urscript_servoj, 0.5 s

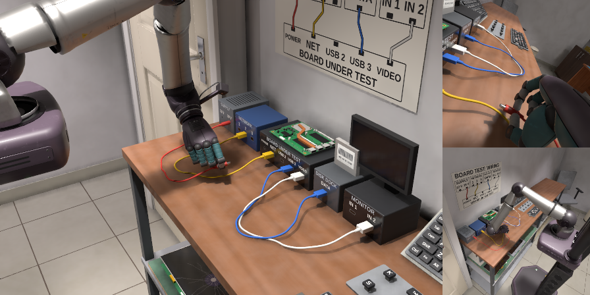R joints -7 78 29 85 106 -86 4, 489 50 30, 13 -30 -94, -25 -93 27, 0, tips 19 35 106, 21 55 108, 7 45 62, -10 43 56, -22 41 51. Torso joints 853. Base. Camera 45 -872 637, 39 79 -47, 88 -47 -5
servoj([-0.1189, 1.3530, 0.5103, 1.4860, 1.8421, -1.5001, 0.0675])
rq_move(255)
set_thumb([0.019, 0.035, 0.106])
set_index([0.021, 0.055, 0.108])
set_middle([0.007, 0.045, 0.062])
set_ring([-0.010, 0.043, 0.056])
set_little([-0.022, 0.041, 0.051])
set_torso([0.853])
set_base([0.000, 0.000, 0.0000])

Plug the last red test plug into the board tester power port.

servoj([-0.2045, 1.4205, 0.4602, 1.2905, 1.6864, -1.4766, -0.1697])
set_thumb([0.022, 0.054, 0.095])
set_index([0.022, 0.038, 0.096])
set_ring([-0.010, 0.042, 0.056])
